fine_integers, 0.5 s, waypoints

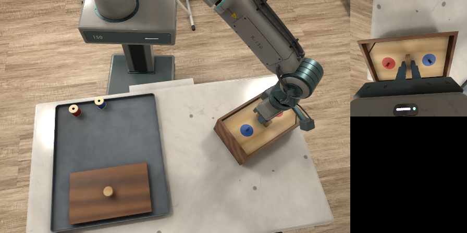R 498 495 99, 0 0 -100, 55 -83 0, 13. Camera 781 224 772, -38 0 -92, -2 100 1
49789,49450,9851,-30063,-9022,-41,1314

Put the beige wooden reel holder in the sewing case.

49726,49424,8529,-30064,-9023,-44,0
